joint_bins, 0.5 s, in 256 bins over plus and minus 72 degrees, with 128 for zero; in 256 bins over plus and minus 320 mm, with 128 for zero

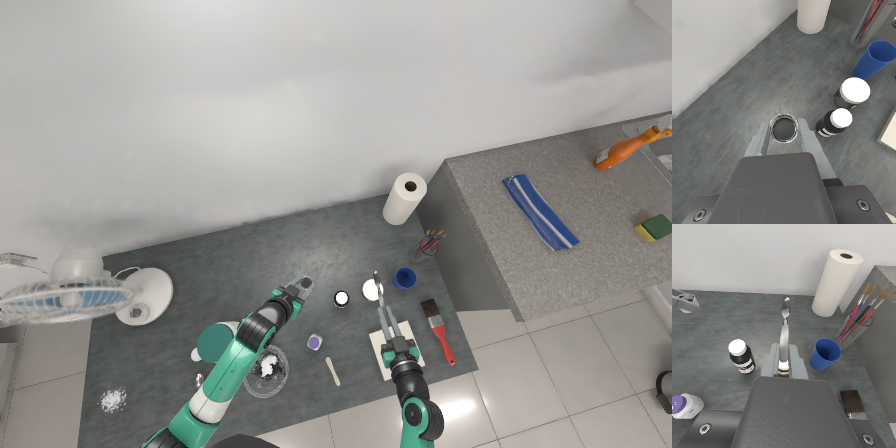R joints 0 -24 106 39 -39 -50, 311 -104 244, 71 39 -58, 48 -88 0, 11. L joints -11 -18 108 0 -54 0, 313 137 212, 58 -12 -81, -20 -98 0, 37. Torso joints 575. Base. Head 19 69. Camera 253 19 956, 34 12 -93, 33 -94 0

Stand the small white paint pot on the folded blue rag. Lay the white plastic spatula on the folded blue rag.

128 128 127 129 129 127 0 128 128 127 128 129 128 79 137 128 128 128 128 128
